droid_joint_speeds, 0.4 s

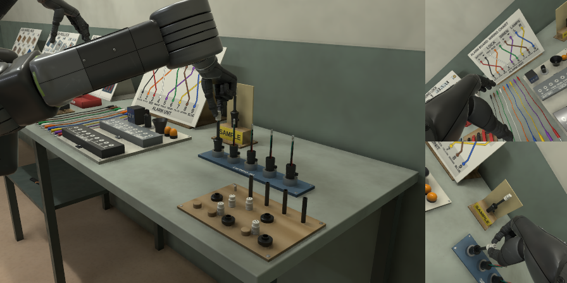R joints 125 43 -112 100 78 -60 43, 589 -187 937, 3 -14 -99, 96 29 -1, 1, tips 17 35 124, 17 57 126, 7 45 63, -10 43 56, -22 42 51. L joints 113 71 -57 109 87 -103 35, 439 362 1104, 0 0 -100, -100 0 0, 96, tips 15 12 123, 21 -106 124, 4 -106 125, -13 -107 122, -28 -104 102. Torso joints 184. Base. Camera -113 -926 1197, 64 70 -32, 74 -68 0

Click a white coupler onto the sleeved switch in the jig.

[-0.02, 0.00, 0.00, 0.01, -0.02, 0.01, 0.02, 1.00, -0.002, -0.011, 0.006, -0.003, 0.011, 0.003, 0.000, 0.000, 0.003, 0.001, -0.001, 0.003, 0.001, 0.002, 0.001, 0.00, 0.00, 0.00, 0.00, 0.00, 0.00, 0.00, 0.00, 0.000, 0.000, 0.000, 0.000, 0.000, 0.000, 0.000, 0.000, 0.000, 0.000, 0.000, 0.000, 0.000, 0.000, 0.000, 0.000, 0.000, 0.000, 0.000]
